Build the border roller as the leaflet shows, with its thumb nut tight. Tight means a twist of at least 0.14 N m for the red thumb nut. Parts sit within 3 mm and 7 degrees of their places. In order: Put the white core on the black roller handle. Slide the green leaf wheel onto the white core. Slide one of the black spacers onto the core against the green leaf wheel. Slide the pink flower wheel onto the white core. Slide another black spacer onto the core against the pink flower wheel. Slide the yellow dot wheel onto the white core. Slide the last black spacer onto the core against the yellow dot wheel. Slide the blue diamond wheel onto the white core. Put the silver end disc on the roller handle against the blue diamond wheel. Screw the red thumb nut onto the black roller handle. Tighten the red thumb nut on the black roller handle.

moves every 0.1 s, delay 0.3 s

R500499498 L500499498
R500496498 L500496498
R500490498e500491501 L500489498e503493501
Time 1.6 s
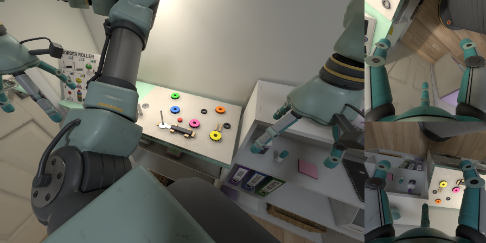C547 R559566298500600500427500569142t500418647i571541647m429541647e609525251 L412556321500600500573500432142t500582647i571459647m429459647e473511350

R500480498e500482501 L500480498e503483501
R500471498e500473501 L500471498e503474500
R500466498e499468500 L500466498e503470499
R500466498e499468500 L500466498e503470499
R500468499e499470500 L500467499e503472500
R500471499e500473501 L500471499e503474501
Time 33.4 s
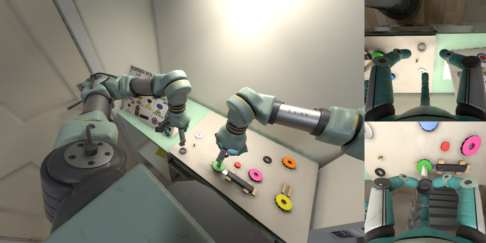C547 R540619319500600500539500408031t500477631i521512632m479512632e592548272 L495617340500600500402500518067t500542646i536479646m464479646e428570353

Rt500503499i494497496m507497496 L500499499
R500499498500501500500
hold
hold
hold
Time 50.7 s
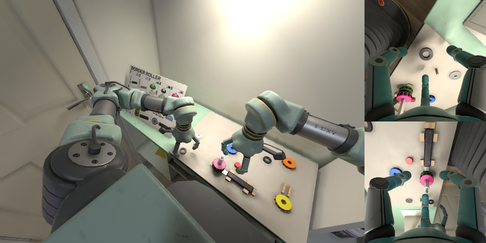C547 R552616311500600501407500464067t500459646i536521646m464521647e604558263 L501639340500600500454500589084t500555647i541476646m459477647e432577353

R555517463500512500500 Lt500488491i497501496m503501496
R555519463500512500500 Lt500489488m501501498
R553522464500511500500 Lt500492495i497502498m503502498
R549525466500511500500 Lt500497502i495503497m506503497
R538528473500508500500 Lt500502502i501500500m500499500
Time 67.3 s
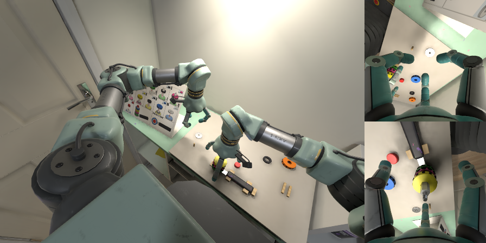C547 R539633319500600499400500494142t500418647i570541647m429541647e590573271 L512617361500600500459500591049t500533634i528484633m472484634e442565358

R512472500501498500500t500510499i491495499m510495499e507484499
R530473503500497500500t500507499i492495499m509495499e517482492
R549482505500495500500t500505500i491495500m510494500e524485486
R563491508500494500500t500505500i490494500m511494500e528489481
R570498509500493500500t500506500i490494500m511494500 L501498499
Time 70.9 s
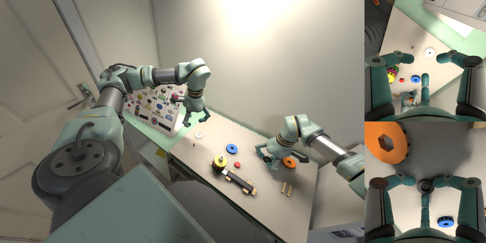C547 R599650329501600500404501473039t500470633i523513630m477513630e604576260 L512617361500600500459500591049t500533634i528484633m472484634e442564358

Rt500504500m504498500
Rt500498500i500500501m500500501
Rt500500499i496498499m502499499
Rt500502498i493497497m504497497
Rt500505498i493496497m506497497
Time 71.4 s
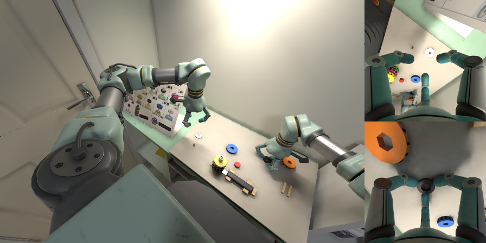C547 R599650329500600500404500473034t500477633i524514632m480512632e604576260 L512617361500600500459500591049t500533634i528484633m472484634e442564358

hold
hold
R500495498t500503499
R498490498
R493480497t500502499i496497498m504498498
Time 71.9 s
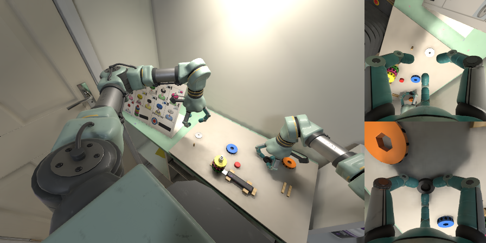C547 R599650329500600500404500473032t500477631i522513631m481511631e604576260 L512617361500600500459500591049t500533634i528484633m472484634e442564358

R486471496i497498499m503498499
R472464495t500502499
R460460493
R450460491
R444463490
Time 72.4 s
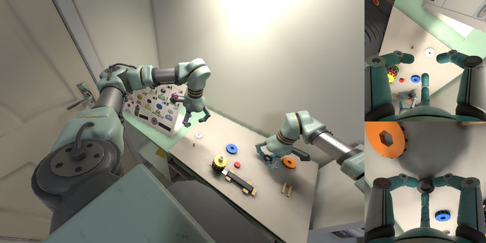C547 R596644328500600500404500473032t500476632i522512632m481511632e605573259 L512617361500600500459500591049t500533634i528484633m472484634e442564358

R441467488i496497498m504498498
R440469488t500503498i495497497m505497497e487490514
R439471488t500504498
R438472489t500502499i497498498m503498498
R437474488i497498499
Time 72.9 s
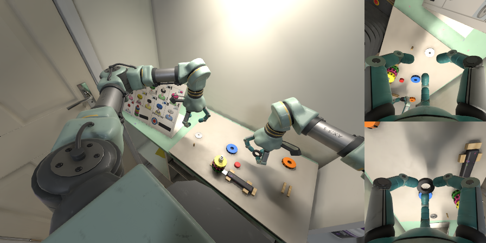C547 R573628325501600500404501474032t500476632i522512632m481511632e605564262 L512617361500600500459500591049t500533634i528484633m472484634e442564358

R437477488
R442483489
R450490491
R466499494
R480506496
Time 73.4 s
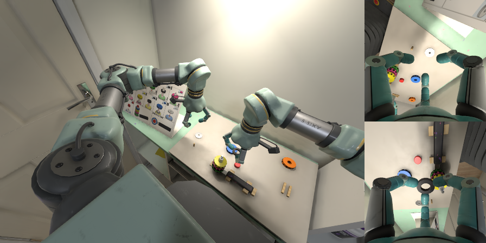C547 R550619321501600500404501474032t500476632i523512632m481511632e598561268 L512617361500600500459500591049t500533634i528484633m472484634e442565358

R491510497
R497510498
R499507498
hold
hold
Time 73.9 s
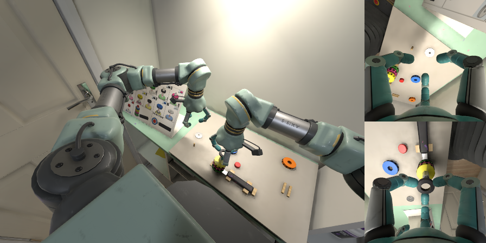C547 R539620320500600500404500473032t500476632i523512632m481511632e591562273 L512617361500600500459500591049t500533634i528484633m472484634e442565358

hold
hold
R500507499
R500514499501501500500
R500517499501508500500
R500514499501517500500
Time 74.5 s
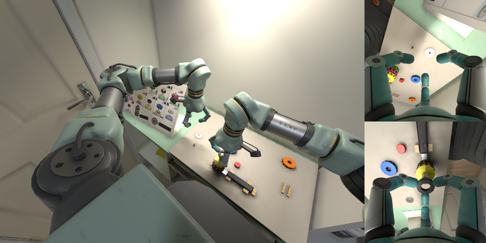C547 R539622320500600500404500473032t500476632i523512632m481511632e591564273 L512617361500600500459500591049t500533634i528484633m472484634e442565358

R501510499500529500500
R501506499500539500500
R501505498500545500500
R500505498500546500500i496497498
R500504498500534500500t500503499m504497498
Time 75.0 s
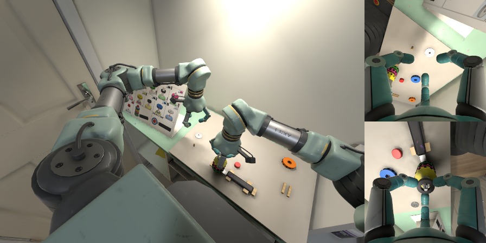C547 R539628320500600500400500500032t500476632i523512632m481511632e591570272 L512617361500600500459500591049t500533634i528484633m472484634e442565358

Rt500504498i495496497m505497497
hold
hold
Rm504497498
Rt500502499i497498498m502498499
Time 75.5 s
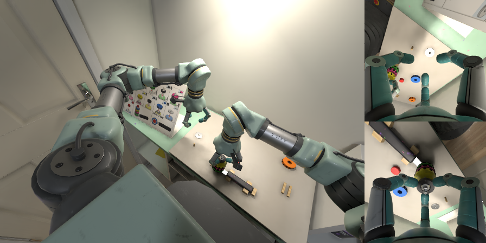C547 R539630320500600500409500541032t500476632i523512631m481511631e590574271 L512617361500600500459500591049t500533634i528484633m472484634e442565358

R500501498
R500505499i497498499
R500507499
R501507499
R500505498
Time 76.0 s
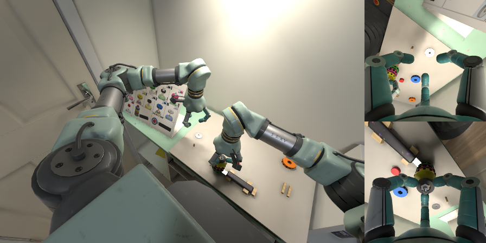C547 R539631320500600500409500541032t500476632i523511631m480510631e590575271 L512617361500600500459500591049t500533634i528484633m472484634e442565358

R500503498
hold
hold
hold
Rm502498499
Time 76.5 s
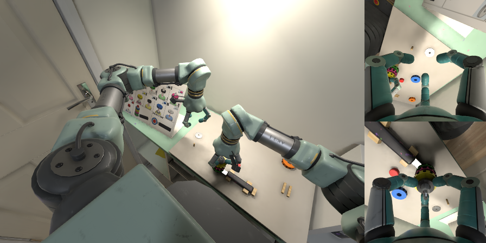C547 R539633320500600500409500541032t500476632i523512632m480510631e590577271 L512617361500600500459500591049t500533634i528484633m472484634e442565358

Rt500496505i502501504m496502505
Rt500481513i518511514m480512515
Rt500458516i537523516m465521516
R501502498500501500500t500453511i544527510m457526511
Rt500462501i531519501
hold
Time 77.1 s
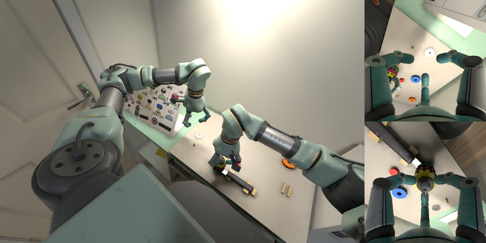C547 R539632320500600500409500541071t500457645i539521646m463521646e590576271 L512617361500600500459500591049t500533634i528484633m472484634e442565359

Ri506503499m491505498
hold
Rt500499500i501501500
R500496499t500505500i496498500m503498499
R501482499t500514500i489494500m510494500
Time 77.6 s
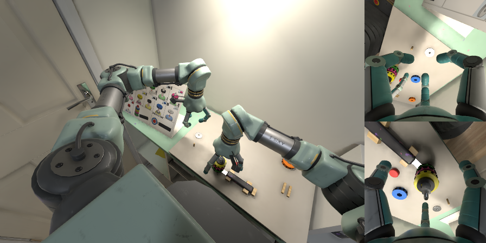C547 R539633320500600500409500542142t500419646i571541647m431540647e590577271 L512617361500600500459500591049t500533634i528484633m472484634e442565358

R504465502m510495500e501479505
R515456513t500509500i491495500m510495500e502470506
R527457526t500505500i490495500m509495500e501466506
R539470538t500504500i490495500m509494500e497471507
R545487544t500505500i491495500m509494500e492483507
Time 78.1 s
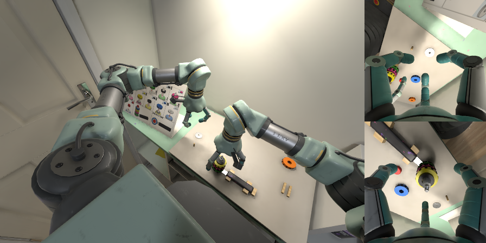C547 R540627321500600500409500542123t500432647i561535647m440535647e590574271 L512617361500600500459500591049t500533634i528484633m472484634e442565358

R545510543t500506500i491494500m510494500
R539528538t500508500i490494500m510495500
R527539526t500508500i490494500m510495500
R516541514t500508500i491495500m504498500
R507533505t500508500i496498500m504497500
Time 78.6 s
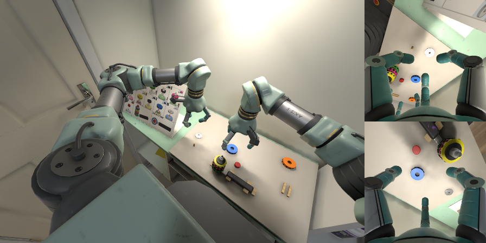C547 R555620337500600500409500542095t500440647i547527647m454526647e589565274 L512617361500600500459500591049t500533634i528484633m472484634e442565358

R503523500t500508500i497498500m503498500
Rt500500499m502499500
R500505498t500503500i493496499m507496499
Rt500504500i499500500m501499500
hold
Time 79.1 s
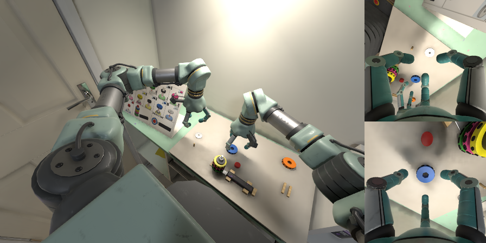C547 R561634342500600500409500542073t500453647i537521647m462522647e584572275 L512617361500600500459500591049t500533634i528484633m472484634e442565358

Rt500501500i501500500m500500499
Rt500502500i501501500m499501500
R499503499
R499511500
R499519501i501500500
R499523500
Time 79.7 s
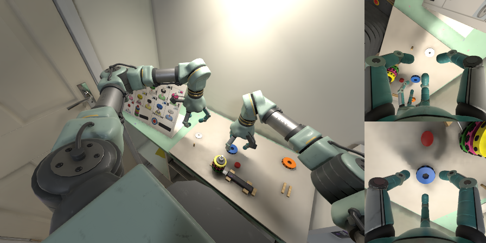C547 R561635342500600500409500542068t500457647i536521647m464521647e584573275 L512617361500600500459500591049t500533634i528484633m472484634e442565358

R499522499
R500518498
R500511498
hold
R500501498
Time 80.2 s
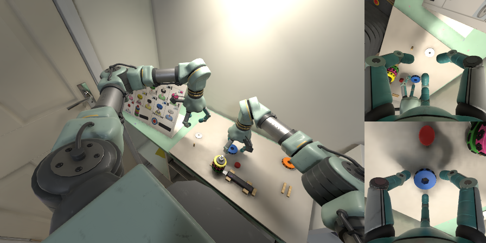C547 R561644343500600500409500542068t500458647i536521647m464521647e581578275 L512617361500600500459500591049t500533634i528484633m472484634e442565358

hold
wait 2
Rt500505500i495497500m505497500
hold
Rt500505500
Rt500505500i495497500m505497500
